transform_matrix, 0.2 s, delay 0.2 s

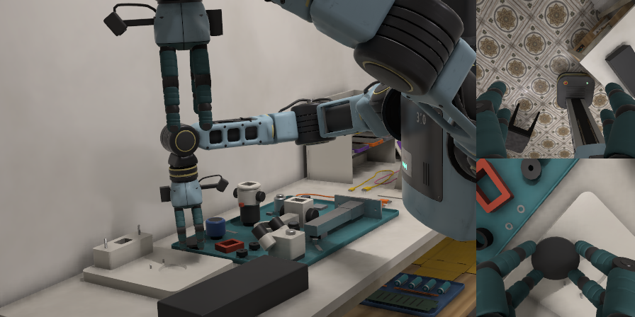R 482 -403 63, -5 0 -100, -1 100 0, 43, tips 19 -30 130, 19 30 131, -19 22 130, -19 -23 130. L 495 237 430, 0 0 -100, 0 -100 0, 112, tips 19 66 131, 19 -66 131, -19 -66 131, -19 66 131. Base. Camera 526 1186 567, -9 -97 -20, -99 11 -5
right matrix: -0.999 -0.009 -0.046 0.482 -0.009 1.000 -0.002 -0.403 0.046 -0.002 -0.999 0.063; gripper: 0.043; thumb: 0.019 -0.030 0.130; index: 0.019 0.030 0.131; middle: -0.019 0.022 0.130; ring: -0.019 -0.023 0.130
left matrix: 1.000 0.000 -0.002 0.495 0.000 -1.000 0.001 0.237 -0.002 -0.001 -1.000 0.430; gripper: 0.112; thumb: 0.019 0.066 0.131; index: 0.019 -0.066 0.131; middle: -0.019 -0.066 0.131; ring: -0.019 0.066 0.131
base: 0.000 0.000 0.000

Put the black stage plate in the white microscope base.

right matrix: -0.778 0.629 -0.006 0.523 0.629 0.778 0.010 -0.356 0.011 0.004 -1.000 0.054; gripper: 0.028; thumb: 0.018 -0.018 0.127; index: 0.020 0.012 0.125; middle: -0.018 0.015 0.128; ring: -0.018 -0.016 0.128
left matrix: 1.000 0.000 -0.001 0.495 0.000 -1.000 0.000 0.237 -0.001 0.000 -1.000 0.430
